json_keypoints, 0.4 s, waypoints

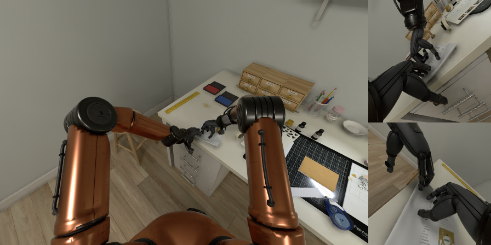R 566 -136 13, -17 16 -97, 70 72 -1, 18, tips 13 18 105, 13 61 106, 5 36 61, -8 34 54. L 522 -68 20, 11 -18 -98, -75 63 -20, 75, tips 13 4 104, 18 -83 106, 3 -83 105, -11 -84 102. Camera 59 -1 671, 67 -1 -74, -2 -100 0
{"right": {"points": [586.6, -154.5, 129.2, 552.5, -149.3, 12.7, 579.2, -121.9, 12.4], "thumb": [12.8, 18.0, 104.9], "index": [12.6, 61.4, 105.5], "middle": [5.4, 36.3, 61.2], "ring": [-8.4, 34.0, 54.1]}, "left": {"points": [508.9, -46.0, 137.7, 486.5, -38.0, 10.9, 557.5, -97.7, 30.0], "thumb": [12.8, 4.4, 104.3], "index": [17.5, -82.8, 105.7], "middle": [3.3, -83.0, 105.5], "ring": [-10.5, -83.6, 102.1]}}

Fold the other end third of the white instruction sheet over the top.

{"right": {"points": [586.1, -154.6, 125.3, 552.7, -148.3, 8.9, 577.4, -122.9, 8.6], "thumb": [12.7, 19.6, 104.7], "index": [12.8, 58.9, 105.2], "middle": [5.3, 36.3, 61.4], "ring": [-8.4, 33.8, 53.6]}, "left": {"points": [511.4, -34.6, 116.7, 488.7, -26.4, -10.1, 560.0, -86.4, 9.0], "thumb": [12.8, 4.3, 103.8], "index": [17.5, -83.2, 105.0], "middle": [3.2, -83.7, 105.0], "ring": [-10.5, -83.4, 102.2]}}
